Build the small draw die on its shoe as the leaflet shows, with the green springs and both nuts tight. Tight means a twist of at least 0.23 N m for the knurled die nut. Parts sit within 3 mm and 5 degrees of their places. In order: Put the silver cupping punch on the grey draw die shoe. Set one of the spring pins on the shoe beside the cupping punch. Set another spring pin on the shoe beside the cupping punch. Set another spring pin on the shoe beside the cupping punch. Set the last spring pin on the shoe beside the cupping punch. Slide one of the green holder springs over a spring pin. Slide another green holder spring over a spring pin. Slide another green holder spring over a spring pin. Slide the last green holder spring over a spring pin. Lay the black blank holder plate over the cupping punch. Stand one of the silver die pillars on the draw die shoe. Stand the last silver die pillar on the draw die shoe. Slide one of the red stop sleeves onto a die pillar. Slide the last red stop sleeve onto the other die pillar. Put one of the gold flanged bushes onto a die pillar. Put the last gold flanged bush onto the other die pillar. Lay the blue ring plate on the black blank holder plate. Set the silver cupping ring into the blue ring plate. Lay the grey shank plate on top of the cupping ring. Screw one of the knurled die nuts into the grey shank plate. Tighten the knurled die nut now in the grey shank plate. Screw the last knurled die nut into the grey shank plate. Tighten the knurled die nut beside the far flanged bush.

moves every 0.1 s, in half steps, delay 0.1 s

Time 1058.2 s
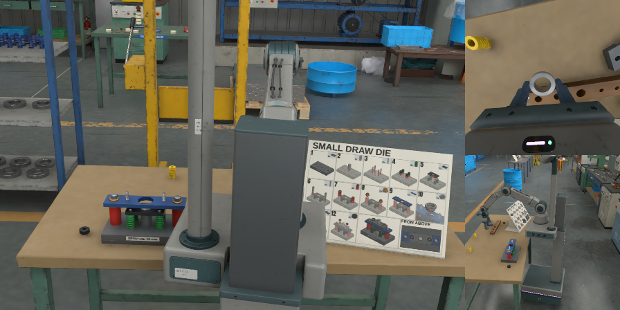C522 R540684677501600500600499499052e531569612

R407464426500460500500
R395466426498458500500
R393472426498456500500
R398476423498456500500
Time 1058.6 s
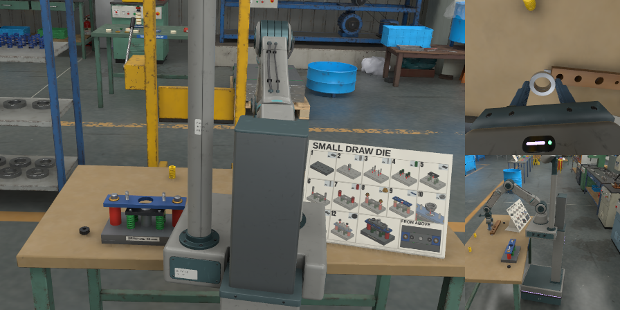C522 R519678661501600500596499529052e522555603

R400474419500456500500
R398470415500456500500
R395470413498456500500
R393472412498456500500
